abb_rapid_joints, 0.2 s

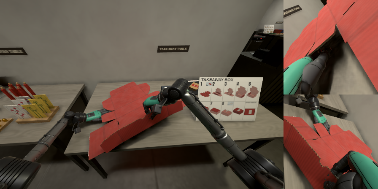R joints 32 29 -29 121 45 -92 3, 432 -83 968, -5 -6 -100, 70 71 -8, 0, tips 16 40 124, 21 54 127, 5 50 124, -11 43 118, -27 48 108. L joints 40 26 -26 41 97 -60 -91, 578 228 747, 15 -29 -95, -47 82 -32, 30, tips 56 -104 75, 27 -143 97, 4 -153 102, -17 -144 98, -40 -124 85. Torso joints 300. Base. Head -5 35. Camera 119 -8 1367, 77 -7 -63, -9 -100 1
T_ROB_R: MoveAbsJ [32.1,29.4,-29.4,120.9,45.4,-92.1,2.5], vmax, fine, tool0;
T_ROB_R: g_MoveTo 0.0;
T_ROB_R: Set_thumb [16.3,40.2,123.8];
T_ROB_R: Set_index [20.7,54.3,126.6];
T_ROB_R: Set_middle [4.6,49.8,124.5];
T_ROB_R: Set_ring [-11.0,43.0,118.3];
T_ROB_R: Set_little [-27.4,47.6,108.5];
T_ROB_L: MoveAbsJ [40.3,25.8,-26.0,40.6,97.5,-60.2,-91.2], vmax, fine, tool0;
T_ROB_L: g_MoveTo 29.9;
T_ROB_L: Set_thumb [55.8,-103.6,74.5];
T_ROB_L: Set_index [26.8,-143.5,96.8];
T_ROB_L: Set_middle [4.1,-153.3,101.8];
T_ROB_L: Set_ring [-17.4,-144.4,98.1];
T_ROB_L: Set_little [-39.6,-123.7,84.5];
Set_torso [299.9];
Set_base [0.0,0.0,0.0];
Set_head [-4.9,35.1];

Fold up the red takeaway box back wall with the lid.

T_ROB_R: MoveAbsJ [32.0,29.3,-29.3,120.7,45.9,-91.5,2.1], vmax, fine, tool0;
T_ROB_R: Set_thumb [13.6,76.8,103.6];
T_ROB_R: Set_index [17.7,20.3,107.6];
T_ROB_R: Set_middle [4.6,49.1,123.9];
T_ROB_R: Set_ring [-11.0,43.4,118.7];
T_ROB_R: Set_little [-26.8,46.9,108.7];
T_ROB_L: MoveAbsJ [39.8,25.7,-26.6,42.2,96.6,-59.0,-90.2], vmax, fine, tool0;
T_ROB_L: g_MoveTo 30.1;
T_ROB_L: Set_thumb [55.9,-103.5,74.5];
T_ROB_L: Set_index [26.5,-143.3,96.3];
T_ROB_L: Set_middle [4.1,-153.1,102.3];
T_ROB_L: Set_ring [-17.6,-145.1,97.2];
T_ROB_L: Set_little [-39.7,-124.3,84.2];
Set_base [0.0,0.1,0.0];
